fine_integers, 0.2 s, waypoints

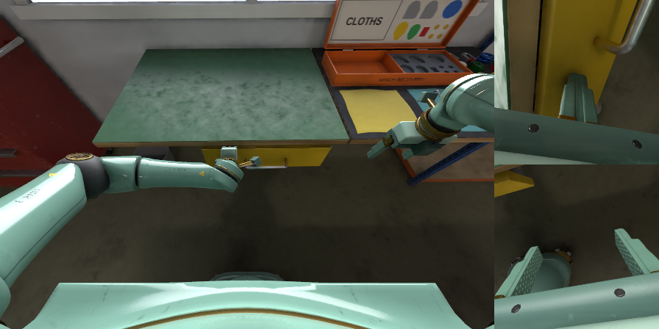R 465 -401 872, 14 0 -99, 0 -100 0, 90. L 548 56 737, 74 0 -67, -67 0 -74, 0. Base. Head 0 57. Camera 169 0 1280, 54 0 -84, 0 -100 0
46514,-40112,87167,-31304,-35,-2220,9031,54810,5581,73684,-17276,17199,-7682,0,0,0,0,9,9990

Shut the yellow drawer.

46527,-40100,87175,-31303,-36,-2214,9032,55458,5667,73727,-17254,17166,-7692,0,-20,-12,4,37,9974
